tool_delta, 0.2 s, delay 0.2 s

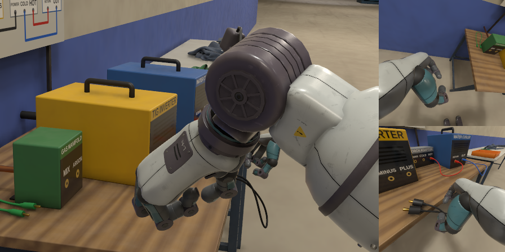R 208 548 1499, -51 85 -13, -34 -6 94, 19, tips 24 31 133, 25 86 135, 8 54 93. L 21 292 656, 28 74 61, 91 -40 7, 13, tips 24 -35 133, 26 -82 135, 9 -55 93. Base. Camera 1382, 1 27 96, 100 -5 0

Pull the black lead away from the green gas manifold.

R485508516493497507499t500500499i500500500m500499500 L500500501500500500501t500500500i500499500m500500500 B500500500
